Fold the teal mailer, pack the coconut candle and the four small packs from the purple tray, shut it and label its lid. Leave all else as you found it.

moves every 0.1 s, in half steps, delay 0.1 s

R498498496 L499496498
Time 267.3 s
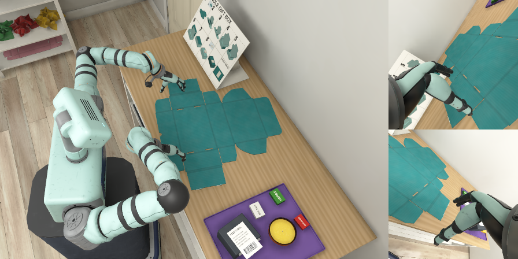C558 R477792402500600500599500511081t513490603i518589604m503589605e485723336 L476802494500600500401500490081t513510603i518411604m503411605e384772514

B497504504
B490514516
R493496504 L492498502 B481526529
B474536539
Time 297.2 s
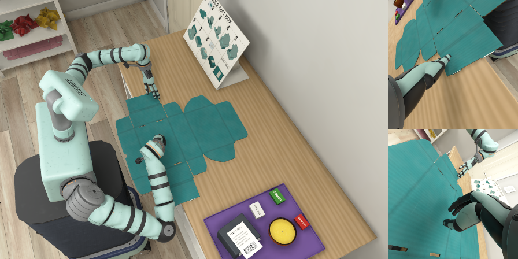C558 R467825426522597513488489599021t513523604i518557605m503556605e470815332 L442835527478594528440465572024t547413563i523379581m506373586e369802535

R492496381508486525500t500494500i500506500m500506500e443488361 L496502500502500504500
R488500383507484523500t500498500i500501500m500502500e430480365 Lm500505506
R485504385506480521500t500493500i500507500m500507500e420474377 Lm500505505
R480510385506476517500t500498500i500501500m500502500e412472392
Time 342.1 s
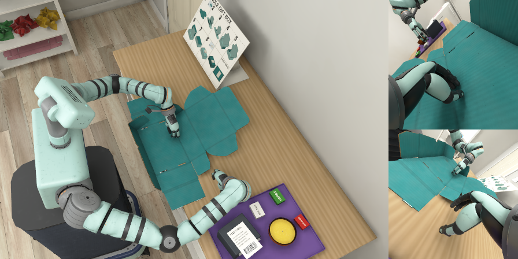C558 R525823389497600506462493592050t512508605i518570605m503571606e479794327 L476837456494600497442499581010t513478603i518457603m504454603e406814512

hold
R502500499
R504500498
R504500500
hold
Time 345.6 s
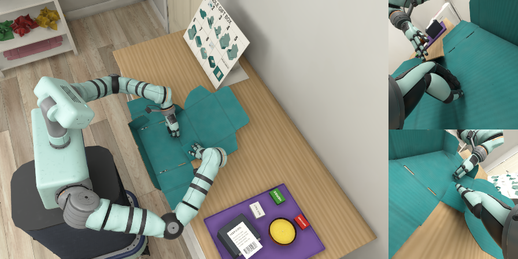C558 R509828417504599489463511592026t547587563i522621581m504630585e481796343 L476837456495600497442499581009t513477603i518457603m504454603e406814512

R502520517491500496500m500501499
R501504502499500498500
R492478475511500504500m500499500
R484456445520500508500
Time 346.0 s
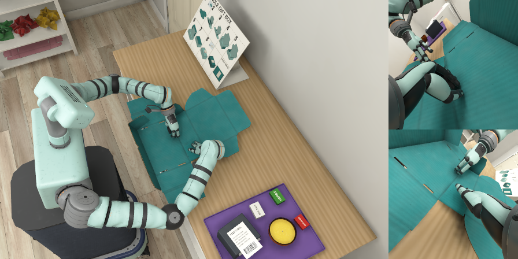C558 R509831420505599485463516591026t547587563i522621581m504631584e481796343 L476837456495600497442499581009t514477603i518457603m504454603e406814512

R478454426525500510500m500500499
R473462415526502512500m500499500
R468474400524504512500m500500501e461524390
R462488389521506512500
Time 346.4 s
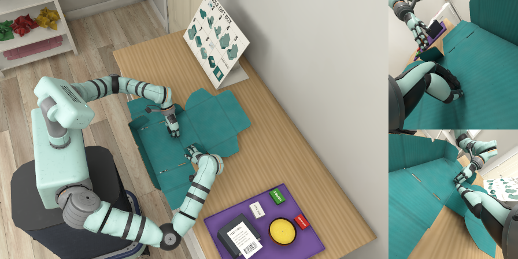C558 R503822404500600504464496593025t547587563i522621581m504629584e475800320 L476837456495600497442499581009t514477603i518457603m504454603e406814512

R455496388521508512500
R449498389520510517500m500499501
R438504399513512527500
R427512412507516537500
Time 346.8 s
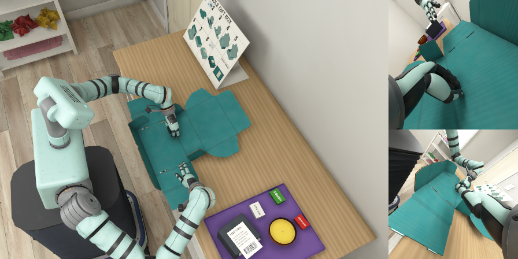C558 R489821378488597521474476594025t547587563i522621581m504629586e458802295 L476837456495600497442499581009t514477603i518457603m504454603e406814512

R419516420505518545500e414494422 Lt500491499
R414518427505516545500e410494431
R406524451503516541500
R399532481502516535500
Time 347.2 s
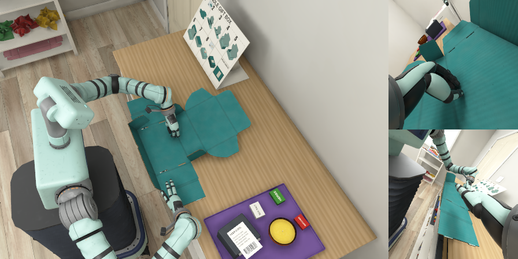C558 R472824365466590528493468594025t547587563i522621581m504629586e437801280 L476837456495600497442499581009t513477603i518457603m504454603e406814512

R394538504502516530500
R395538514501516529500
R432524512500510518500
R476506505
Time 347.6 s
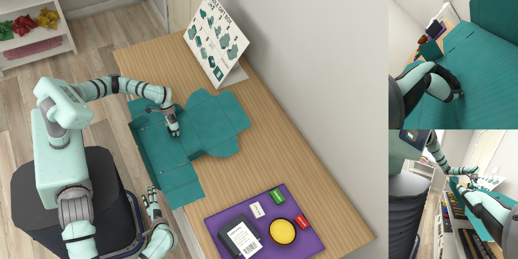C558 R450832366452581534511467594025t547587563i522621581m504629586e422805275 L476837456494600497442499581008t513476604i518457603m504454603e406814512

hold
hold
hold
Rt509494501i500499501
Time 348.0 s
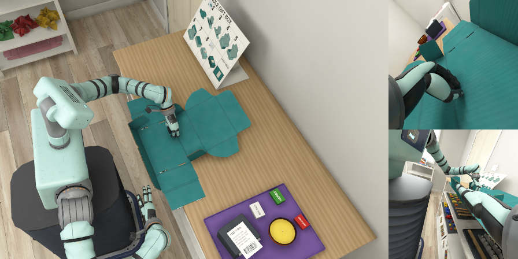C558 R448832366451580534512467594025t547587563i522621581m504629586e422804275 L476837456494600497442499581008t513476604i518457603m504454603e406814512

Rt524471513i498496504m500496503
Rt521442527i497492507m500491505
Rt495417533i496491507m500487504
Rt455410521i497493505m500489502
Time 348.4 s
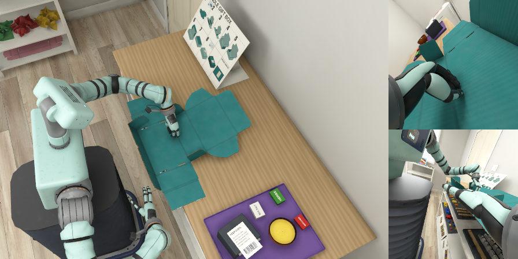C558 R448832366451580534512467594064t569540587i520614587m504620591e422804275 L476837456494600497442499581008t513476604i518457603m504454603e406814512

Rt445430503
Rt460459492m500495500
Rt480481490
Rt493493495
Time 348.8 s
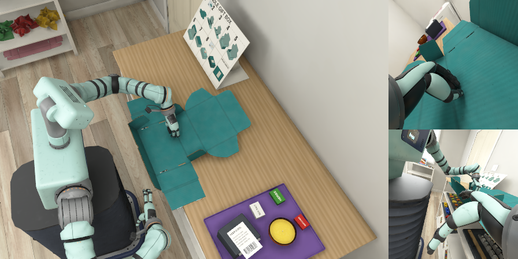C558 R448832366451580534512467594081t517471592i518610590m504611591e422804275 L476837456494600497442499581008t513476604i518457603m504454603e406814512

Rt499497498i500499501m500498501
R504502509500508513500t499506505i500493505m500493505
R511508521501522533500t498511508i500488509m500488509
R515512530502530544500i500488509m500488509
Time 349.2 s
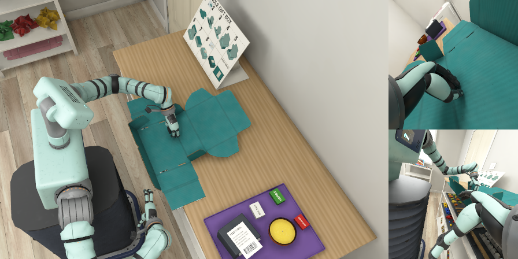C558 R449833369445574538523469592081t514473594i518605594m504605595e422806276 L476837456494600497442499581008t513476604i518457603m504454603e406814512

R514512533501532547500t499508505i500489508m499488508
R512512532500532545500i500488507m499487506
R512512532500532545500t500504502i500487506m500487504
R512512532503532546500t500505502i500486504m500488502
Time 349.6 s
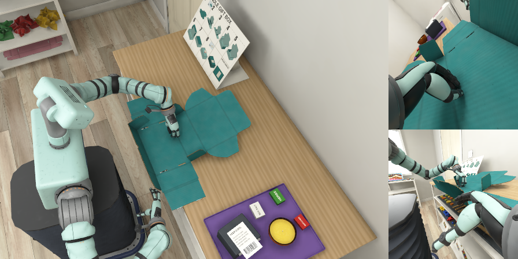C558 R452835376433552554553482583081t513482599i518591603m503590604e423811279 L476837456494600497441499581008t513476604i518457603m504454603e406814512

R512512532503532546500t500506503i500489502m500490501
R517504529501526538500t500508504i500491501m500489501
R524492526499518525500t500508504i500490500m500487501
R535484525500510513500t500511503i500489500m500488500
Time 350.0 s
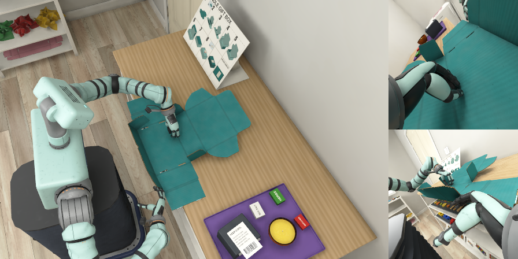C558 R455836383433532567571499571075t513489603i518577606m503576606e424814281 L476837456494600497441499581008t513476604i518457603m504454603e406814512

R543482523t500511502m500492500
R544482525t500510501i500496500m500497500
R541482529499502498500t500507500i500503500m500504500
R527478536496502497500t500502500i500511500m500511500
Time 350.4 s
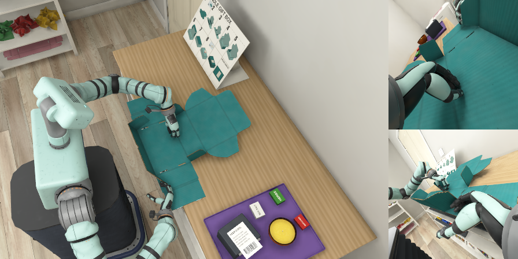C558 R464832389434531568572500570055t513502605i518569606m503569606e433815285 L476837456494600497441499581008t513476604i518457603m504454603e406814512

R507474541495502494500t500502499i500510499m500507499
R490472543495502494500t500495500i500514499m500509500
R476474541495504494500t500495500i501513498m500503500
R466480539493504495500t500496500i501509499m500504500
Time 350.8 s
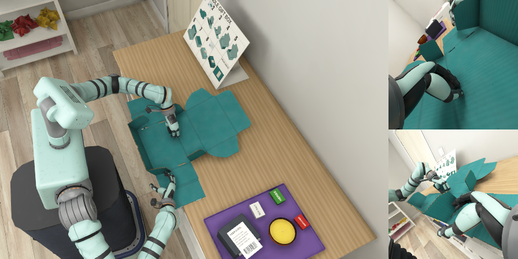C558 R463827398436536568573500568069t513499605i517583605m503579605e442810287 L476837456494600497441499581008t514476604i518457603m504454603e407814512

R459484539493504495500t500498500i501505499m500499500
R462492537496506496500t500505500i500491501m500495500e524492512
R473502536499508498500t500510500i500485501
R489510537503510501500i500485501m500490500
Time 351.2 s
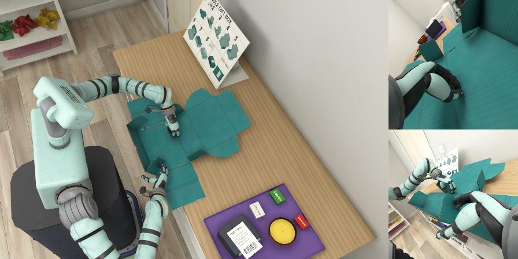C558 R456826406441540570576500565063t513502605i518580605m503576605e447809290 L476837456494600497442499581008t514476604i518457603m504454603e407814512

R505516536503512501500t500509499i500488500m500488500
R509512527501510502500t500509499i500488500m500488500
R506504513t500497500i500488500m500488500
Ri500488500m500501500
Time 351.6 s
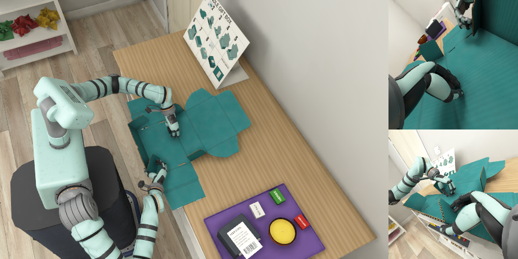C558 R457828412445538574580500560041t513510604i518564605m503564606e445818295 L476837456494600497442499581008t514476604i518457603m504454603e407814512

Ri500488500
R500500500t500505500i500499500m500498500
Rt501512499i500500499m500494499
Ri500503499
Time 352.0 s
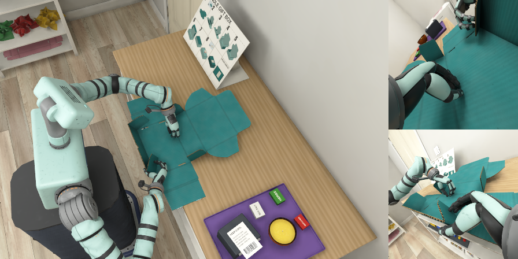C558 R457828412445539574580500560039t513509605i518558605m503562606e445818295 L476837456494600497442499581008t514476604i518457603m504454603e406814512

Rt500510499i500497499m500495499
Rt500507499i500493498m500495499
Rt500507499i500493499m500493499
Rt500508499i500494499m500493499
